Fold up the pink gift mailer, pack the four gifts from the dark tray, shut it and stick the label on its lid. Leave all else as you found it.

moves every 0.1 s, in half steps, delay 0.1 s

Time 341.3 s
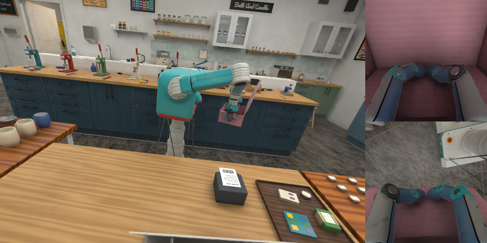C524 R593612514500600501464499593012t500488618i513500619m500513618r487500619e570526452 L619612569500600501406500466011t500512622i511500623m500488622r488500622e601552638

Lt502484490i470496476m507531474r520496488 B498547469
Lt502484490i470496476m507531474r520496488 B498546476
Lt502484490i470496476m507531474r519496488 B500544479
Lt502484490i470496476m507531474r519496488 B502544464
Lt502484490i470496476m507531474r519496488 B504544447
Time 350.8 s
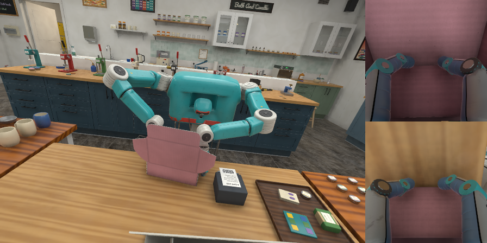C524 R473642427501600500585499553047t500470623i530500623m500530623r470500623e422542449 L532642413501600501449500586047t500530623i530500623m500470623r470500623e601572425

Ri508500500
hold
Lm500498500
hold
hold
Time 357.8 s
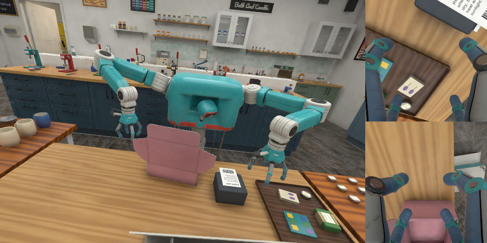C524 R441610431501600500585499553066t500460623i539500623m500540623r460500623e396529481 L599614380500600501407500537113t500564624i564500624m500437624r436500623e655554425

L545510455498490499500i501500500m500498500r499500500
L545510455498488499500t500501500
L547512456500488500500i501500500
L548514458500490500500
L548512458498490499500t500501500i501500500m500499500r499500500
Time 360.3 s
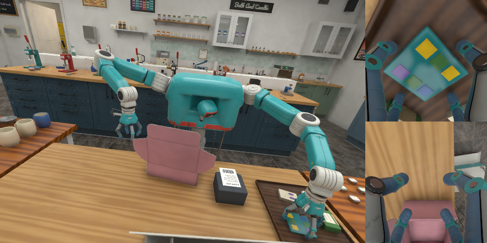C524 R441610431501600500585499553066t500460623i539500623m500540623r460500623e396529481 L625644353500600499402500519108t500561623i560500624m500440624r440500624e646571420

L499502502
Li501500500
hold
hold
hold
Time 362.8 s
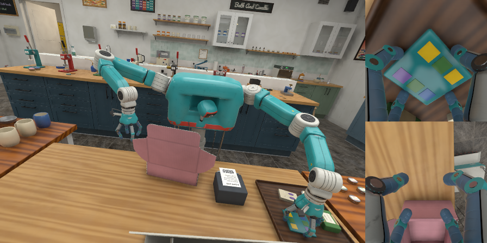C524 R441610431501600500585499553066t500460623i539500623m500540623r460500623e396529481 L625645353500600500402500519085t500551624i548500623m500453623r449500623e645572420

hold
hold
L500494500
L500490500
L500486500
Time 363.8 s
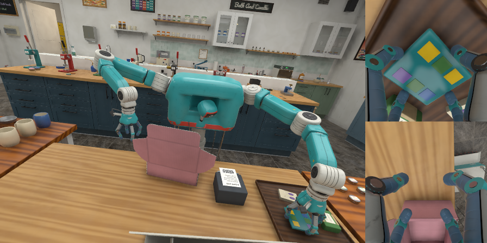C524 R441610431501600500585499553066t500460623i539500623m500540623r460500623e396529481 L626639353500600499402500519085t500551624i548500623m500453623r449500623e648567421

L500472500
hold
L500494500
hold
hold
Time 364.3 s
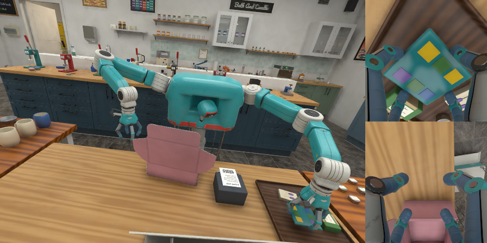C524 R441610431501600500585499553066t500460623i539500623m500540623r460500623e396529481 L626634353500600499402500519085t500551624i548500623m500453623r449500623e648566421

hold
L492476518500506500500
L484458535500512500500
L482450538500514500500
L482454538500514500500
L479454539500514500500
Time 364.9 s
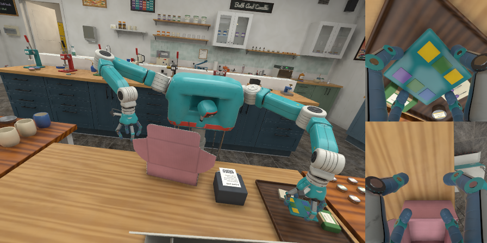C524 R441610431501600500585499553066t500460623i539500623m500540623r460500623e396529481 L622627359500600499404500527085t500551624i548500623m500453623r449500623e654560424

L479454539500514500500
L479452539502514501500
L478454538502514501500
L470470547500518500500
L462486561500522500500
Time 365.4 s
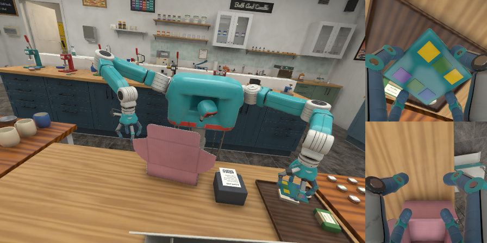C524 R441610431501600500585499553066t500460623i539500623m500540623r460500623e396529481 L616616369500600499408500540085t500551624i548500623m500453623r449500623e660555429

L459494569501524498500
L458496571501526498500
L459496569502526501500
L460496567502524501500e506490506
L461496565500524500500
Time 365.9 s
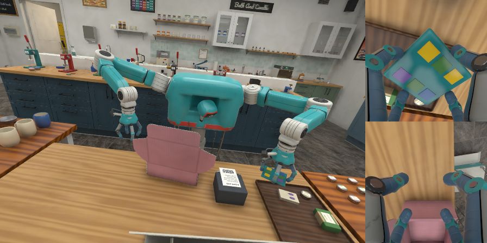C524 R441610431501600500585499553066t500460623i539500623m500540623r460500623e396529481 L605615388500600499420501560085t500551624i548500623m500453623r449500623e663553431

L458494563500526500500
L459494566502526501500
L460492567502526501500
L460492567500524500500
L463492562500522500500
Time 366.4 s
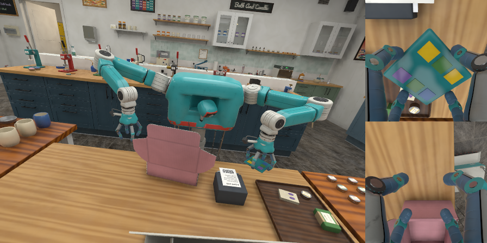C524 R441610431501600500585499553066t500460623i539500623m500540623r460500623e396529481 L594615405500600499437501578085t500551624i548500623m500453623r449500623e661553430

L478494538500514500500
hold
L501496503
hold
B500500498
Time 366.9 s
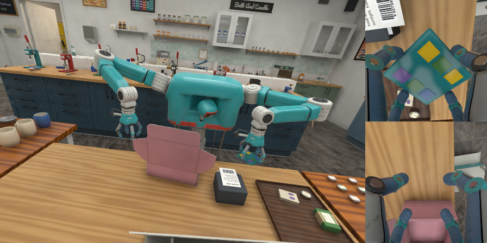C524 R441610431501600500585499553066t500460623i539500623m500540623r460500623e396529481 L590615412500600499444501583085t500551624i548500623m500453623r449500623e660553429

B500500488
B500500471
B500500455
L497494501 B500498447
R499498502 L498496499 B500497447
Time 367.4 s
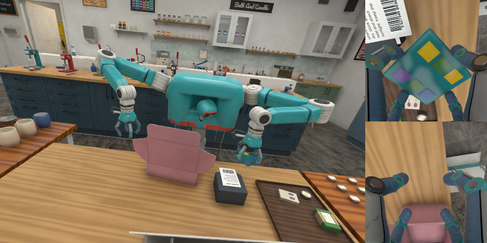C524 R436610440501600500589499545066t500460623i539500623m500540623r460500623e395529497 L583614408500600499451501587085t500551624i548500623m500453623r449500623e652553416

B501496456
R500496500 B501494474
Lm501515499r516500499
R503496499 L504496501m501515499
R503496503 Lm501515499
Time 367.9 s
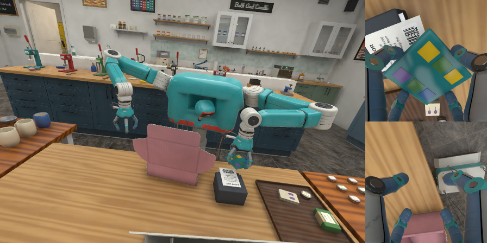C524 R431610450501600500593499536066t500460623i539500623m500540623r460500623e396529508 L574615402500600499461501592085t500551624i548500623m500453623r449500623e646553406

Lm501515499
Lm501515499
Lm502515499
L499496502m502515499
Lm502515499
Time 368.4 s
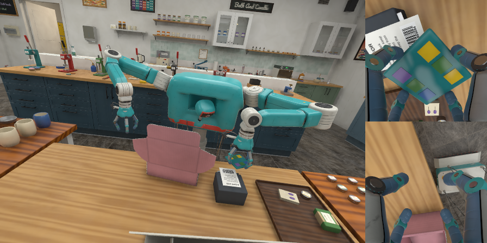C524 R431610451501600500593499536066t500460623i539500623m500540623r460500623e396529509 L574614403500600499461501592085t500551624i548500623m500453623r449500623e646553406

Lm502515499
Lm502515498
L482498509500508500500m502515498 B500500500
L447500518500520500500m502515498
L421500526500528500500m502514499
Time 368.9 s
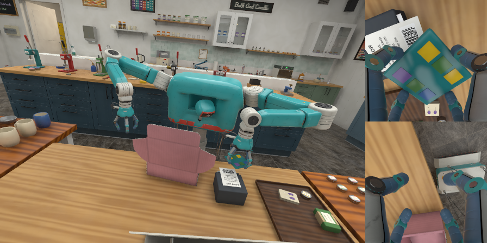C524 R431610451501600500593499536066t500460623i539500623m500540623r460500623e397529509 L571615404500600499465501594085t500551624i548500623m500453623r449500623e641555404

L415500525500532500500m502514499
R500498500 L417498526500532500500m502514499
L418496529500532500500m502515499
L418496529500532500500m502515499
L417498526500532500500m502515499
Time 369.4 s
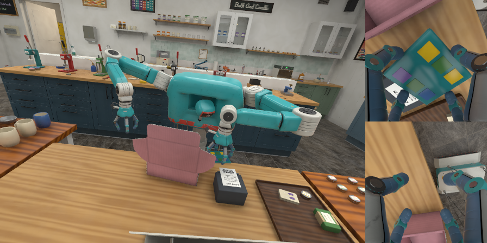C524 R431610451501600500593499536066t500460623i539500623m500540623r460500623e396529509 L548615411500600500494500600085t500551624i548500623m500453624r449500623e616559396

L417500524500532500500m502515498
L417498526500532500500m502515498
L420498523502526501500m502515498
L428498517m502514499
L435500511499502502500m502514499
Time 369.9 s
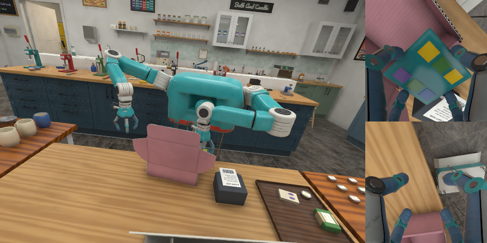C524 R431611451501600500593499536066t500460623i539500623m500540623r460500623e396529509 L526616417501600501520499598085t500551624i548500623m500453623r449500623e593560396

L437500510m502514499
L435500511m502515499
L435502511m502515499
L435502509m502515498
L435500509m502515498
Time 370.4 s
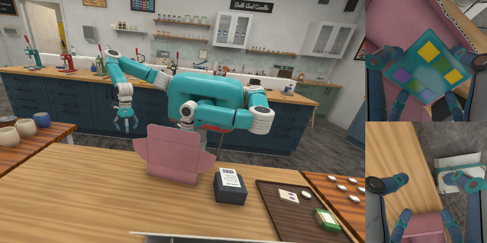C524 R431611451501600500593499536066t500460623i539500623m500540623r460500623e396529509 L508618419500600500520500598085t500551624i548500623m500453624r449500623e576561400

L435500509m502515498
L435500509m502514499
L451500508m502514499
L475498504m502514499
Lm502514499
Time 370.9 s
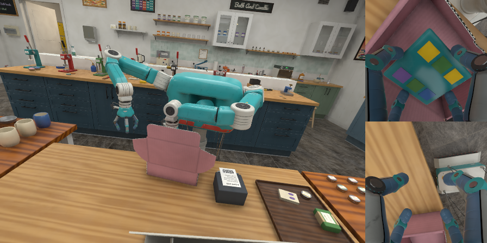C524 R431611451501600500593499536066t500460623i539500623m500540623r460500623e396529509 L492619421501600500520500598085t500551624i548500623m500453624r449500623e563561407

Lm502515498
Lm503515498
L502504501m503515498
L502522501m503514499
L502534501m503514499
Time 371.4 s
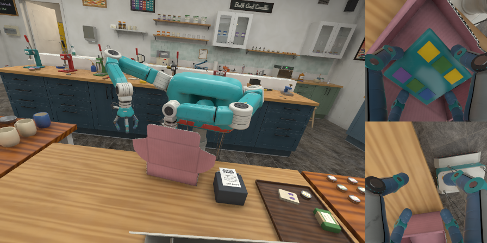C524 R431611451501600500593499536066t500460623i539500623m500540623r460500623e396529509 L492620421500600500520500598085t500551624i548500623m500453623r449500623e563562407

L501538503m503514499
L502538501m503514499
L502536501m503515499
L502536501m503515499
L500538500m503515498
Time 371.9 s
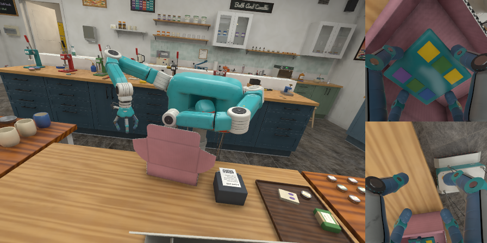C524 R431611451501600500593499536066t500460623i539500623m500540623r460500623e396529509 L493632421500600500520500598085t500551624i548500623m500453624r449500623e563568408

L500538500m503515498
L501538503m503514498
L501530503m503514499
L501518503m503514499
L502508501m503514499
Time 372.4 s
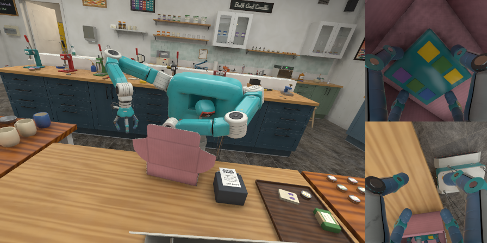C524 R431611451501600500593499536066t500460623i539500623m500540623r460500623e396529509 L493642421500600500520500598085t500551624i548500623m500453623r449500623e562574410

L502506501m503515499
L500506500m503515498
L499506502m503515498
L499504502m503514498
Lm503514499
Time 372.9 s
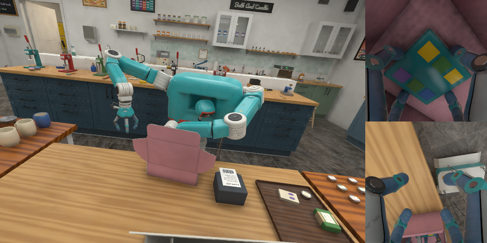C524 R431611451501600500593499536066t500460623i539500623m500540623r460500623e396529509 L493645421500600500520500598085t500551624i548500623m500453623r449500623e562575410

L502498501m503514499
L502496501m503514499
Lm503514499r515500499
Lm503515499
Lm503515498
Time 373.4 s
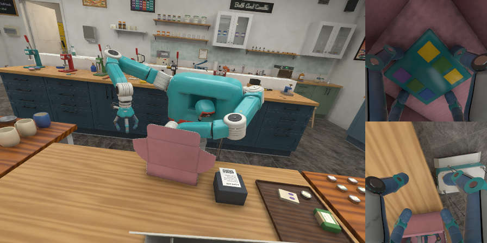C524 R431611451501600500593499536066t500460623i539500623m500540623r460500623e396529509 L493646421500600500520500598085t500551624i548500623m500453623r449500623e562575410

Lm503515498
Li484500498m503514498
Lt500495500i492500500m502507500r508500500
Lt500499500i500500501m500500501r500500501
Lt500502500i502500500m500499500r499500500
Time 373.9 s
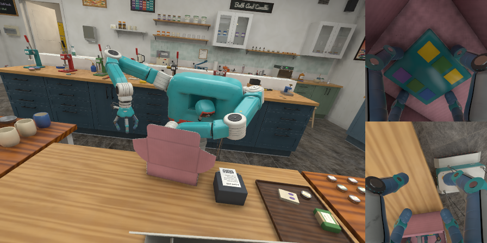C524 R431611451501600500593499536066t500460623i539500623m500540623r460500623e396529509 L493645421500600500520500598086t500551624i548500624m500452623r449500623e562575410

Lt500503500i502500500m500498500r497500500
Lt500504500i503500500m500497500r497500500
Lt500507500i508500500m500491500r493500500
Lt500505500r495500500
Li506500499
